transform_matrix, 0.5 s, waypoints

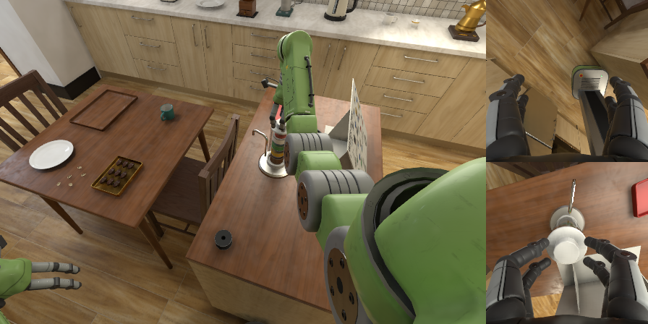R 611 -467 241, 0 0 -100, 53 -85 0, 53, tips 18 -34 146, 18 35 146, -18 35 146, -18 -36 146. L 416 307 201, 0 0 -100, 0 -100 0, 126, tips 18 74 147, 18 -74 147, -18 -74 147, -18 74 147. Base. Head -28 50. Camera 102 -37 794, 57 -30 -77, -47 -88 0
right matrix: 0.847 0.532 -0.003 0.611 0.532 -0.847 0.001 -0.467 -0.002 -0.002 -1.000 0.241; gripper: 0.053; thumb: 0.018 -0.034 0.146; index: 0.018 0.035 0.146; middle: -0.018 0.035 0.146; ring: -0.018 -0.036 0.146
left matrix: 1.000 -0.001 -0.001 0.416 -0.001 -1.000 0.002 0.307 -0.001 -0.002 -1.000 0.201; gripper: 0.126; thumb: 0.018 0.074 0.147; index: 0.018 -0.074 0.147; middle: -0.018 -0.074 0.147; ring: -0.018 0.074 0.147
base: 0.000 0.000 0.000
head: -0.489 0.871

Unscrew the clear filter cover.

right matrix: 0.853 0.521 -0.003 0.611 0.521 -0.853 0.002 -0.467 -0.002 -0.003 -1.000 0.241; gripper: 0.043; thumb: 0.018 -0.030 0.146; index: 0.018 0.029 0.146; middle: -0.018 0.029 0.147; ring: -0.018 -0.031 0.146
left matrix: 1.000 -0.001 -0.001 0.416 -0.001 -1.000 0.001 0.307 -0.001 -0.001 -1.000 0.201
head: -0.487 0.871
